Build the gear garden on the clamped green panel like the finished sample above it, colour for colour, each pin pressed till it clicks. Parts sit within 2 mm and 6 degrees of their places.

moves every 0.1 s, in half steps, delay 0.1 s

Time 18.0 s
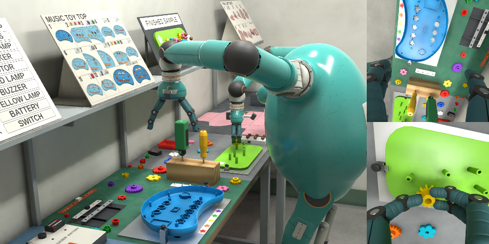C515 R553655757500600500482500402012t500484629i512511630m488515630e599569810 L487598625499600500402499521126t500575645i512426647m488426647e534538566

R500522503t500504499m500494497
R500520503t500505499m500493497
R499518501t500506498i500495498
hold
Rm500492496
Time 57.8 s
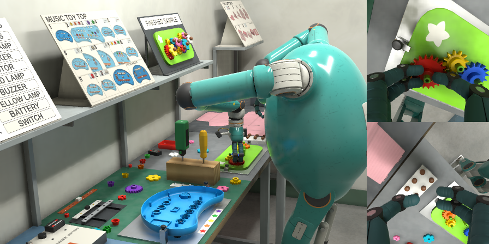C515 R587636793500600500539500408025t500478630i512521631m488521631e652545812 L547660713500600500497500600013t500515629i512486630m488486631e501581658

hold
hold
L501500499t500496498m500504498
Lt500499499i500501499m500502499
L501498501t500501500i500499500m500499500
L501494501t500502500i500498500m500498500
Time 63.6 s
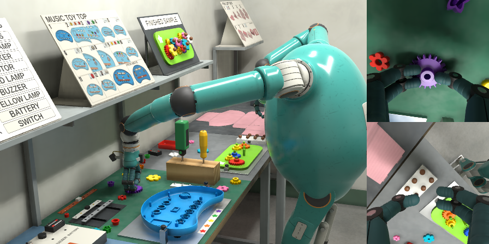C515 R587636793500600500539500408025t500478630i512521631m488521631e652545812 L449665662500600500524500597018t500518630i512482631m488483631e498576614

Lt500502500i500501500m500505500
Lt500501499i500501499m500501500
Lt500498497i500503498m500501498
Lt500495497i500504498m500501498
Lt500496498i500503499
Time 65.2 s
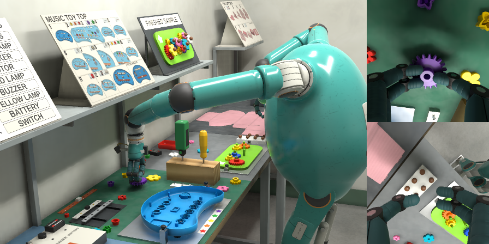C515 R587636793500600500539500408025t500478630i512521631m488521631e652545812 L454660672500600500527500596014t500516629i512485631m488486630e497574617

L561490614500518500500
L571486609500518500500
L578482604500518500500e500490568
L586482601500520500500
L600484598501522499500
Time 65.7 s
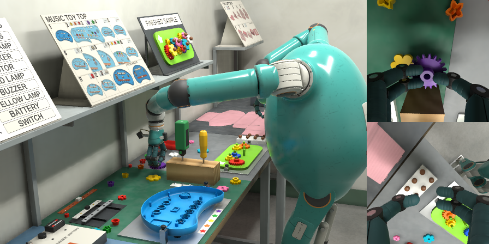C515 R587636793500600500539500408025t500478630i512521631m488521631e652545812 L472656703500600500543500590014t500516629i512485631m488486630e496573636

L607488591501522499500
L608488581500522500500
L610492572500522500500
L616494563500522500500
L621496555500520500500
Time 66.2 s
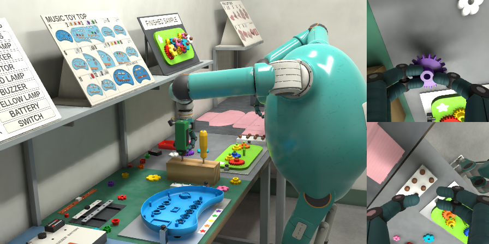C515 R587636793500600500539500408025t500478630i512521631m488521631e652545812 L501653727500600500561500580014t500516629i512485631m488487630e499573655

L624494549501520499500
L629492543501520499500
L632490543500518500500
L628490542500514500500
L625492539501512499500
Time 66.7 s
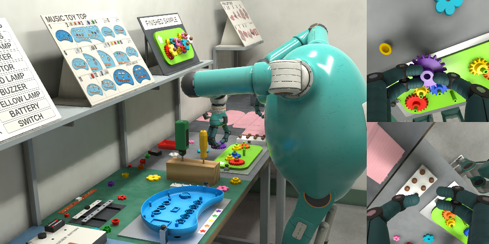C515 R587636793500600500539500408025t500478630i512521631m488521631e652545812 L536651740500600500574500567014t500516629i512485631m488487630e507573673

L606498533501510499500
L574506523500508500500
L540506513
hold
L501500501
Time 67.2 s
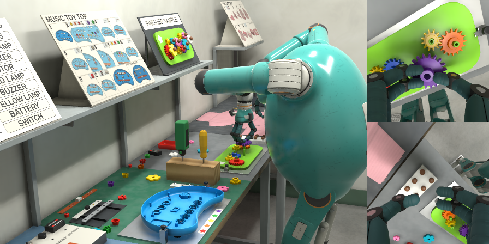C515 R587636793500600500539500408025t500478630i512521631m488521631e652545812 L560651747500600500580500560013t500516629i512485631m488487630e519575687

hold
hold
hold
L497506500500504500500
L496510499500508500500
L497508500500506500500
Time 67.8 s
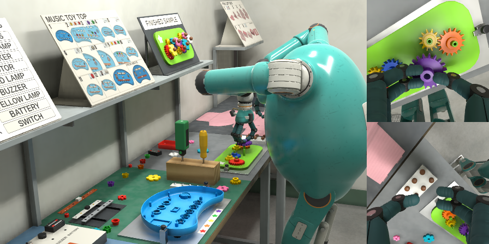C515 R587636793500600500539500408025t500478630i512521631m488521631e652545812 L560652747500600500581500559013t500516629i512485631m488487630e519575688

L499506501
L500508500
L500510500
L500514500
L499520499
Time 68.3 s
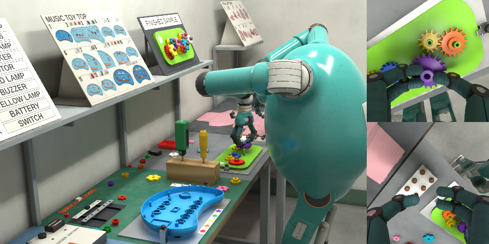C515 R587636793500600500539500408025t500478630i512521631m488521631e652545812 L560654748500600500582500557013t500516629i512485631m488487630e519576687

L500524497
L499522499
L499518499i500505498m500503499
L499514499i500506497
L497508500t500495498m500503498
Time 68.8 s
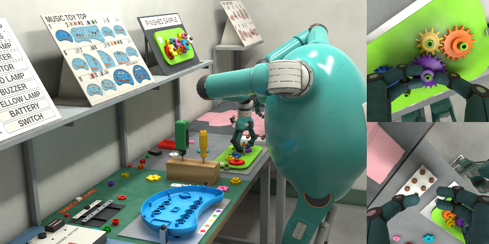C515 R587636793500600500539500408025t500478630i512521631m488521631e652545812 L560659747500600500582500557013t500516629i512485630m488488630e520580688

hold
hold
Lt500496498i500504498m500502499
L499500499t500499500i500502500m500501500
L499498499t500501500i500499500m500499500
L500496500t500502500i500498500m500497500
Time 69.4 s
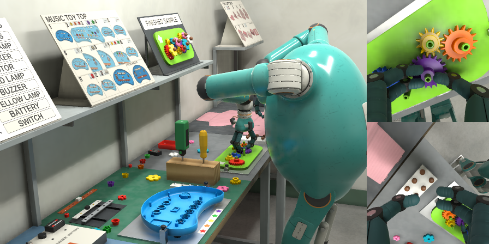C515 R587636793500600500539500408025t500478630i512521631m488521631e652545812 L560660747500600500582500557013t500517629i512485630m488488630e520580688

L500486500t500503500i500496500m500496500
L499474499t500504500i500495500m500495500
L500466494t500503500m500495501
R498500496 L498464485t500501500i500498500m500496501
R489504482 L488470454
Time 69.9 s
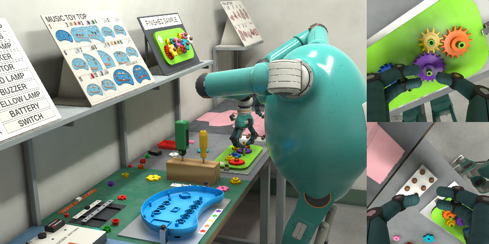C515 R587636793500600500539500408025t500478630i512521631m488521631e652545812 L560655747500600500582500557023t500522630i512480631m488483630e519577687

R477510460 L477478422m500498500
R463518428e426520519 L470484394499498499500
R452524399e392530520 L468486378499496499500m500499500
R447524383e366542512 L465486373499496499500
R448524379e357550499 L463484376499496499500e453472391
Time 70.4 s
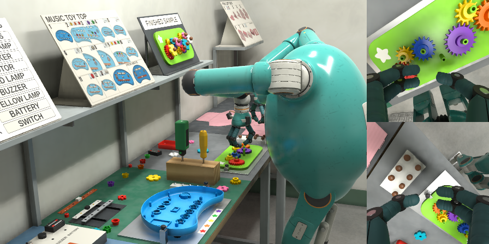C515 R579640778500600500539500408025t500478630i512521631m488521631e636550816 L554649724500600501581500559025t500522630i512480631m488480630e505572670

R450522375e349554481 L457486376497496500500e461470383
R451516370e346554461 L450482377499496501500e471466370
R451516370e351552444 L447480380499496499500e480466362
R452518372e360550428 L443478388499494499500e494460356
R458518371 L431474401
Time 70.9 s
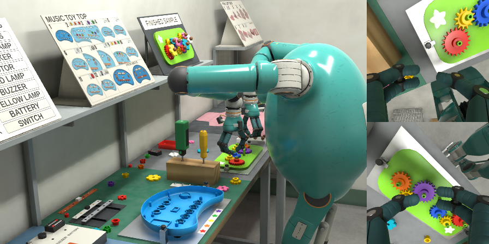C515 R565645744500600501539501408025t500478630i512521631m488521631e594564809 L541644691500600501579499562025t500521630i512480631m488480630e495563635

R464520368 L419474408499496501500
R465520367 L414478407497494500500
R461520366 L415480403
R458520369 L425482395500496500500
R457520370 L438486391500496500500
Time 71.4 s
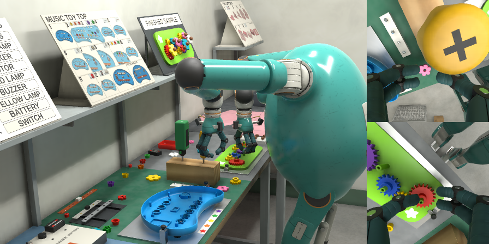C515 R554651708500600501539501408025t500478630i512521631m488521631e564577780 L519638664500600500576500565025t500521630i512480631m488480630e504552596

R452518372 L447494389
R451516382 L456500397499498501500
R465516411 L469502422
R481516441 L482502448
R490512472 L491502475
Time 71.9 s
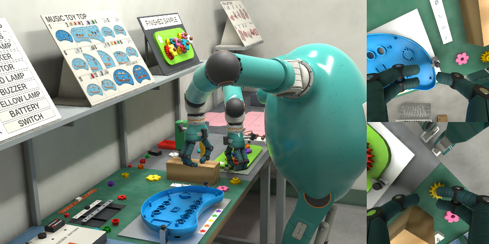C515 R542656676501600501539501408025t500478630i512521631m488521631e553583748 L506636636500600501574500567025t500521630i512480631m488480630e524545571

L498500493
hold
hold
hold
hold
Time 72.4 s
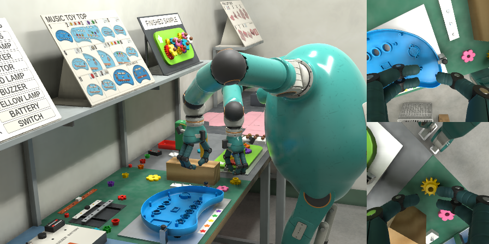C515 R541657672500600500539500408025t500478630i512521631m488521631e553584745 L505636633500600500574500567025t500521630i512480631m488480630e526544570

R504512498
R508524494
R507528495
R504526498
R503518500
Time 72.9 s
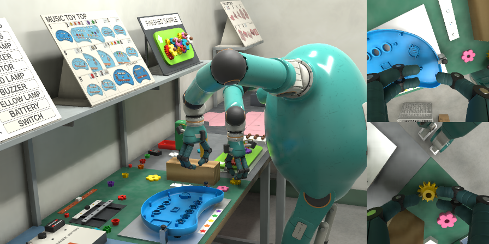C515 R542662671500600500539500408025t500478630i512521631m488521631e553587744 L505636633500600500574500567025t500521630i512480631m488480630e526544570

R501512501
hold
hold
hold
Rt500506500i500494500m500495500
hold
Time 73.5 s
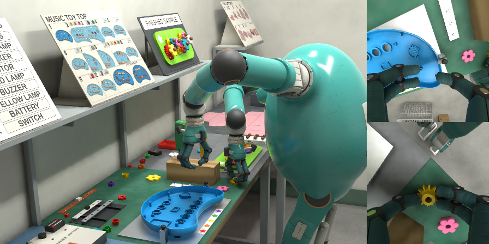C515 R542664672500600500539500408025t500478630i512521631m488520631e554589743 L505636633500600500574500567025t500521630i512480631m488480630e526544570

Rm500495500
Rt500503500i500494500m500495500
Rt500498500i500494500m500500499
Ri500494499m500501499
Rt500500499i500499499m500499499
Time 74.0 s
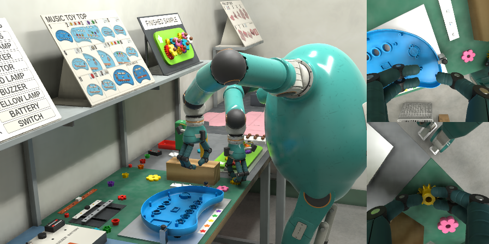C515 R542664672500600500539500408014t500483630i512512631m488516631e554588743 L505636633500600500574500567025t500521630i512480631m488480630e526544570

Rt500503498i500499498m500497499
Rt500505497m500496499
Rt500503499
Rt500503499i500498499
R501494501t500504499i500497499m500496499
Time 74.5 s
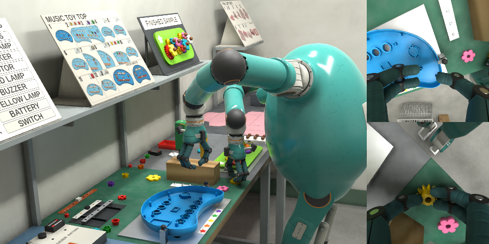C515 R542664672500600500539500408013t500483629i512512630m488515630e554588743 L505636633500600500574500567025t500521630i512480631m488480630e526544570

R502484504
R504474520500498500500e495478523
R509470546500496500500m500495498e499472548
R517470576500492500500e506472576
R527468601500488500500
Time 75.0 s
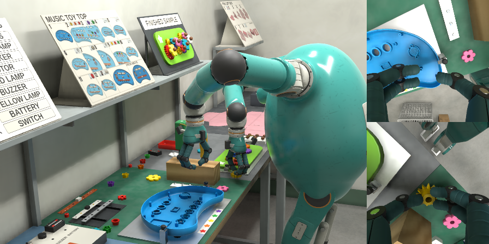C515 R544659679500600500541500409012t500484629i512512631m488515631e553585749 L505636633500600500574500567025t500521630i512480631m488480630e526544570

R533470615500484500500t500504498i500496498m500494497
R533472615501482499500t500505498
R533478620501482499500i500495498
R533482629501482499500m500493496
R530488626500484497500
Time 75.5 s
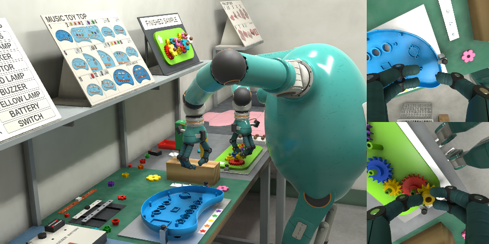C515 R553651710499600500554500416012t500484629i512511631m488515631e563576779 L505636633500600500574500567025t500521630i512480631m488480630e526544570

R523490614501486499500
R516496589501490499500
R511506562501494499500 L499500499
R506510532
hold
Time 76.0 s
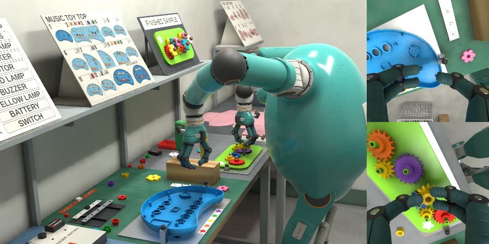C515 R559650735500600500562500422012t500484629i512511631m488515631e582568801 L505636633500600500574500567025t500521630i512480631m488480630e526544570

R499500501
hold
hold
R499504499500504500500
R497508500500506500500
R497508500500504500500
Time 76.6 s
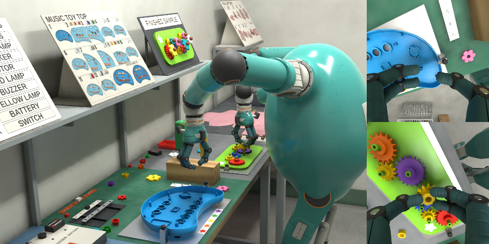C515 R558651736500600500561500421012t500484629i512511631m488515631e583568802 L505636633500600500574500567025t500521630i512480631m488480630e526544570

R499508499
R501510499
R501512499
R501518499
R501526501
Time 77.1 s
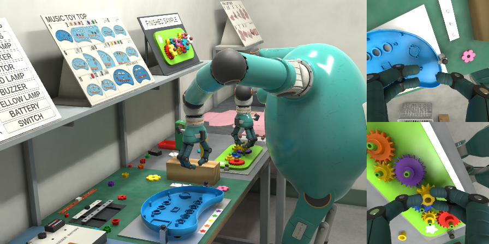C515 R558653735500600500560500420012t500483629i512511630m488514630e583570801 L505636633500600500574500567025t500521630i512480631m488480630e526544570

R503532500t500507497i500495498m500495499
R501538499
R501544501
R503548503
R497500500500500500500 L496500502
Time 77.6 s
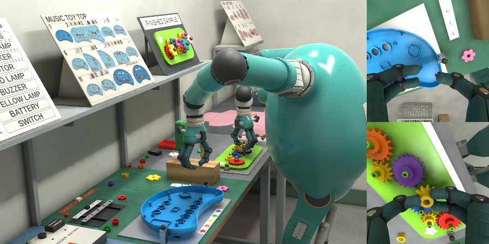C515 R558654735499600500560500420013t500481626i512511625m488513627e583571801 L505636633500600500574500567025t500521630i512480631m488480630e526544570

L496500502
R497506500
hold
hold
R499506501
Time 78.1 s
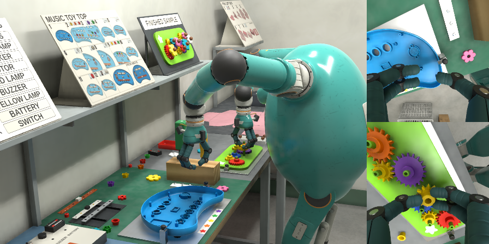C515 R557654735500600500561500420012t500484628i512511629m488514630e583571801 L505636633500600500574500567025t500521630i512480631m488480630e526545570

R499504501
R500502500
R501500501
R501498501
R500492500500502500500
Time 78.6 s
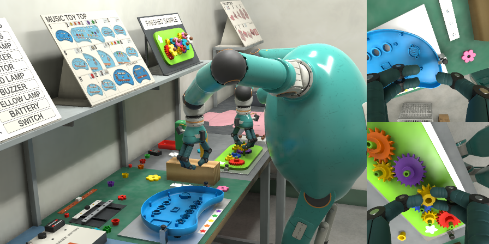C515 R558653735500600500560500420012t500484628i512512630m488515631e583571801 L505636633500600500574500567025t500521630i512480631m488480630e526544570

R500486500
hold
R500498500
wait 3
Rt500505498i500493496m500494496
R501502501
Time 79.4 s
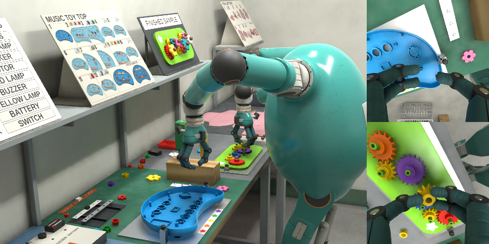C515 R557651735500600500560500420012t500484628i512512631m488515631e583569802 L505636633500600500574500567025t500521630i512480631m488480630e526544570

hold
hold
R504504501
R507506501500498500500
R507508501
